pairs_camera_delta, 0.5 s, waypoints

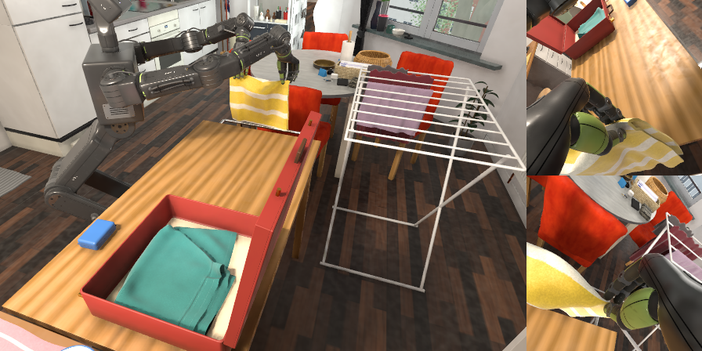R 87 -404 1344, -3 81 59, 44 -52 73, 2, tips 14 39 124, 21 55 126, 3 57 125, -12 56 120, -28 52 109. L -118 -443 1398, -3 81 59, 16 -57 80, 2, tips 15 -36 124, 23 -53 126, 4 -54 125, -12 -52 120, -27 -49 109. Base. Camera 724, 3 -81 -59

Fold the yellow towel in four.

R: position x=-1 y=+2 z=-2 rotation rx=+0.5 ry=-0.2 rz=+0.5 grip=-2 thumb thumb_x=+3 thumb_y=+20 thumb_z=-8 index index_x=-1 index_y=-14 index_z=-6 middle middle_x=+1 middle_y=-5 middle_z=-2 ring ring_x=+0 ring_y=+0 ring_z=+0 little little_x=+0 little_y=+0 little_z=+0 | L: position x=+0 y=+1 z=-1 rotation rx=+0.1 ry=+0.0 rz=+0.0 grip=-2 thumb thumb_x=+2 thumb_y=-23 thumb_z=-9 index index_x=-3 index_y=+14 index_z=-6 middle middle_x=+0 middle_y=+6 middle_z=-3 ring ring_x=+0 ring_y=+0 ring_z=+0 little little_x=+0 little_y=-1 little_z=+0 | base forward=-75 left=-100 turn_left=+0.2
